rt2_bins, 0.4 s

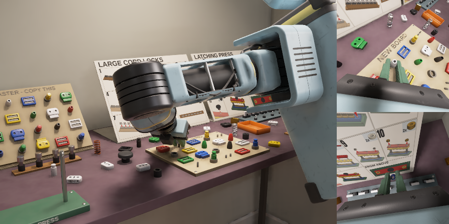R 556 -398 116, 50 0 -87, 0 -100 0, 15. L 391 263 27, 35 -65 -68, -87 -49 3, 16. Base. Camera -457 944 397, 77 -58 -24, -60 -80 0

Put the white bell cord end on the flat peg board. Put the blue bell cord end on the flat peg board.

0 128 128 128 128 128 128 234 128 128 125 128 128 128 234 128 128 128
